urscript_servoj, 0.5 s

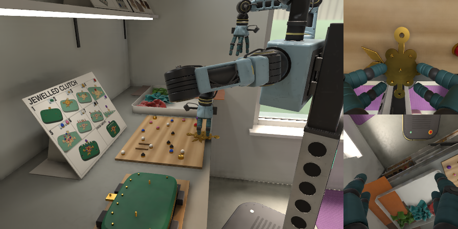R joints -1 140 24 115 -37 84 124, 365 -248 327, 0 0 -100, 0 100 0, 112, tips 19 -66 131, 19 66 131, -19 66 131, -19 -66 131. L joints 81 62 -103 139 -109 80 17, 307 181 24, 0 0 -100, 47 -88 0, 42, tips 19 31 115, 19 -28 113, -19 -31 115, -19 29 114. Torso joints 632. Base. Camera -167 1001 476, 58 -73 -36, -78 -62 0
servoj([-0.0203, 2.4389, 0.4191, 2.0061, -0.6439, 1.4698, 2.1611]) # right
rq_move(0) # right
set_thumb([0.019, -0.066, 0.131]) # right
set_index([0.019, 0.066, 0.131]) # right
set_middle([-0.019, 0.066, 0.131]) # right
set_ring([-0.019, -0.066, 0.131]) # right
servoj([1.4125, 1.0866, -1.7993, 2.4196, -1.9081, 1.3897, 0.2910]) # left
rq_move(158) # left
set_thumb([0.019, 0.031, 0.115]) # left
set_index([0.019, -0.028, 0.113]) # left
set_middle([-0.019, -0.031, 0.115]) # left
set_ring([-0.019, 0.029, 0.114]) # left
set_torso([0.632])
set_base([0.000, 0.000, 0.0000])

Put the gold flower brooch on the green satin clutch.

servoj([1.4321, 1.0618, -1.7678, 2.5127, -1.8764, 1.4443, 0.3764]) # left
rq_move(152) # left
set_thumb([0.019, 0.030, 0.114]) # left
set_index([0.019, -0.031, 0.114]) # left
set_middle([-0.019, -0.031, 0.116]) # left
set_ring([-0.019, 0.031, 0.115]) # left
set_base([0.000, 0.000, 0.0001])
